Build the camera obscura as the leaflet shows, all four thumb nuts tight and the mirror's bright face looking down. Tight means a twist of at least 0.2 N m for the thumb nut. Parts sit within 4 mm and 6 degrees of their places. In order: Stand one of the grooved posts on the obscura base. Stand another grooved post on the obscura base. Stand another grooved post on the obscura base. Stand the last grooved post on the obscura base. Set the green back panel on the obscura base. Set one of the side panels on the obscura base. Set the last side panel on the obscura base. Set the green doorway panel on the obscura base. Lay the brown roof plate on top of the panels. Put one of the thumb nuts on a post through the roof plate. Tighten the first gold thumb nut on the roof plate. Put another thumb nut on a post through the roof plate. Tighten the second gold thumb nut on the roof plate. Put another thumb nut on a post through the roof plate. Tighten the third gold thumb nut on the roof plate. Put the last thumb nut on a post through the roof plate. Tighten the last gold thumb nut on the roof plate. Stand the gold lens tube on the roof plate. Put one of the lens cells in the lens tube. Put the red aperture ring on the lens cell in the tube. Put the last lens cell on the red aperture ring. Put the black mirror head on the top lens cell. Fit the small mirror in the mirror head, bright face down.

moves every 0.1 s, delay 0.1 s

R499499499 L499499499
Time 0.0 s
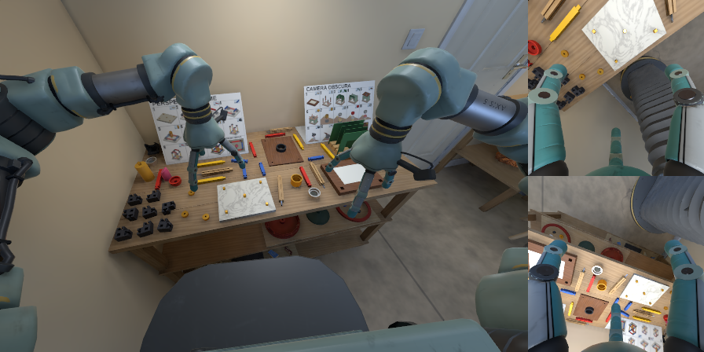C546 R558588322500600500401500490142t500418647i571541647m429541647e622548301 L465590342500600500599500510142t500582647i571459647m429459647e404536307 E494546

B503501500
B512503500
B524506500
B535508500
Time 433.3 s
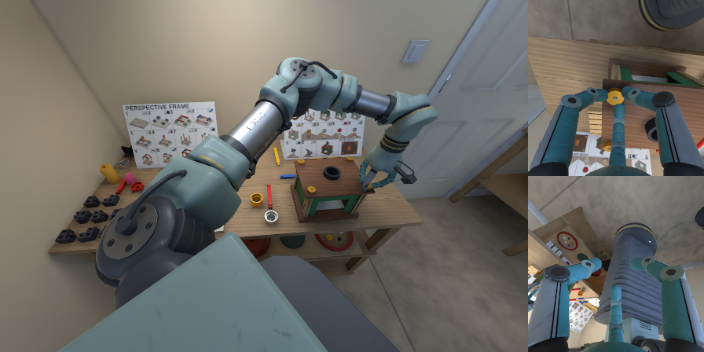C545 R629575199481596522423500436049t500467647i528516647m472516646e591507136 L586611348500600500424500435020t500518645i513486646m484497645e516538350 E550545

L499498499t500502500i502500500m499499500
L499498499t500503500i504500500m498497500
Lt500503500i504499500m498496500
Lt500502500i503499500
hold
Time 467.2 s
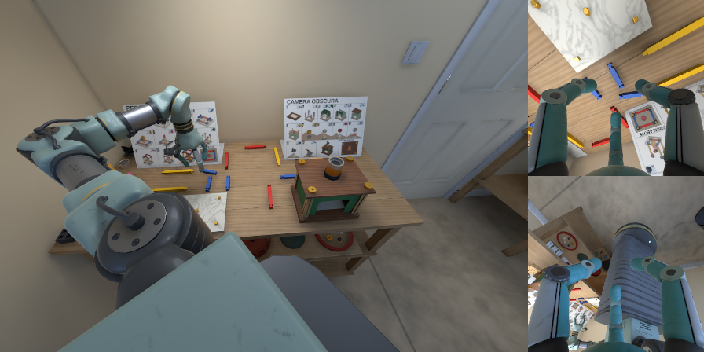C545 R630575199481596522423500436049t500467647i528516647m472516646e592507136 L432619383500600499400500491064t500540646i534480647m465480647e394561326 E550545

L425519499e485504473
L425520499e488504477
L426520499e491506481
L426520498
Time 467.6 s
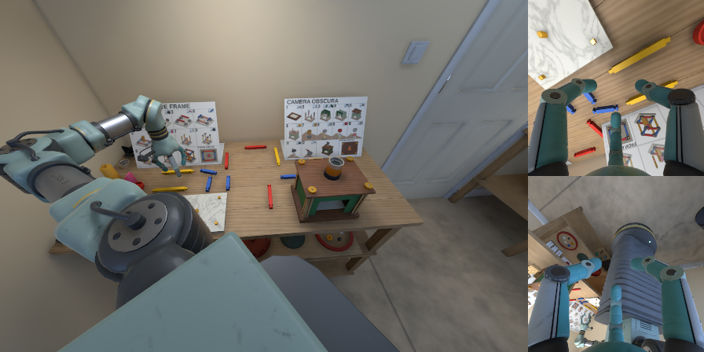C545 R630575200481596522423500436049t500467647i528516647m472516646e593507137 L411625383500600499400500491064t500540646i534480647m465480647e388562317 E550545

L427520497
L427520497
L428521496
L430520497
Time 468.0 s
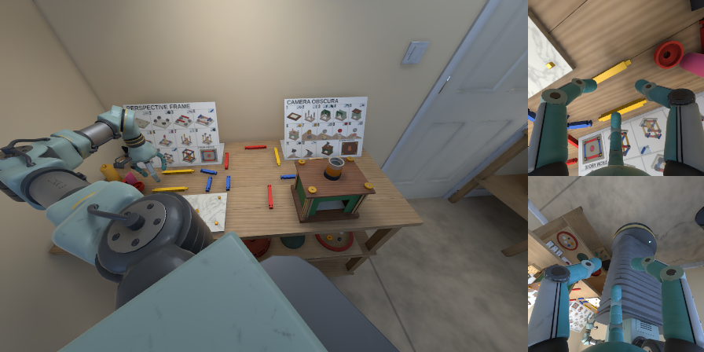C545 R630575200481596522423500436049t500467647i528516647m472516646e593507137 L388632382501600499400501491064t500540646i534480647m465480647e387564313 E550545

L435519497
L447515497
L460510497
L475505497
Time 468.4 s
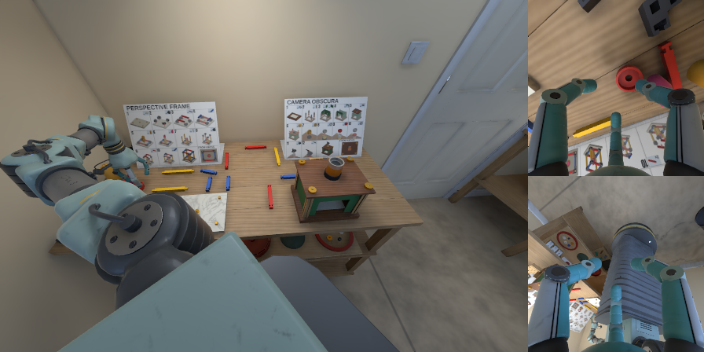C545 R630575200481596522423500436049t500467647i528516647m472516646e593507137 L365639382501600499400501491064t500540646i534480647m465480647e389566317 E550545

L486502498
hold
L498499499
hold
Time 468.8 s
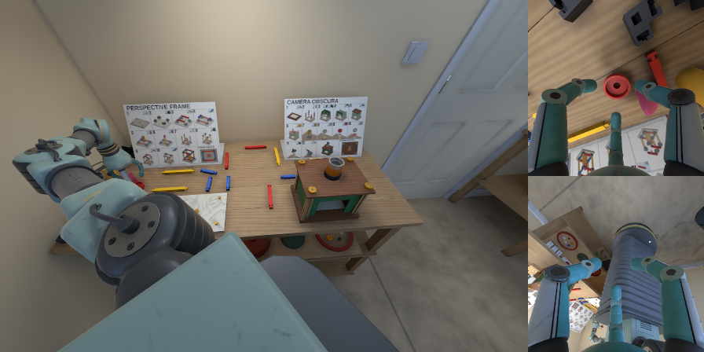C545 R630575200481596522423500436049t500467647i528516647m472516646e593507137 L360641381500600500400500491064t500540646i534480647m465480647e391568320 E550545

hold
hold
hold
L501498498
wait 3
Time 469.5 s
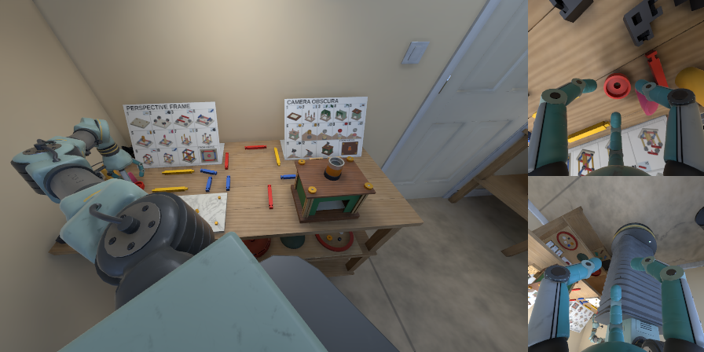C545 R630575200481596522423500436049t500467647i528516647m472516646e593507137 L360641381500600500400500491064t500540646i534480647m465480647e391567320 E550545

L501506501e503508501
L502513502
L501520502
L500522501
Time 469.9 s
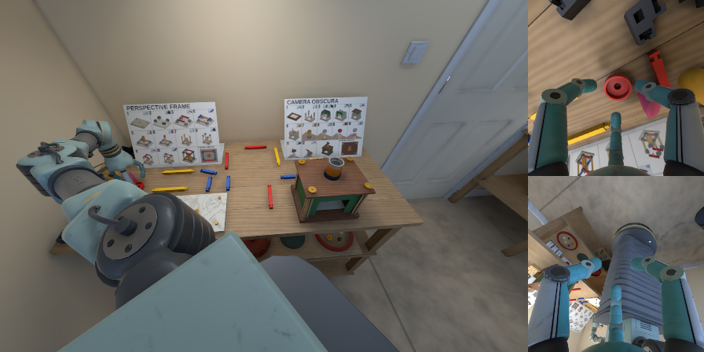C545 R630575200481596522423500436049t500467647i528516647m472516646e593507137 L360643382500600500400500491064t500540646i534480647m465480647e391569320 E550545

L500519500
L500515499
L500509498
L499504498
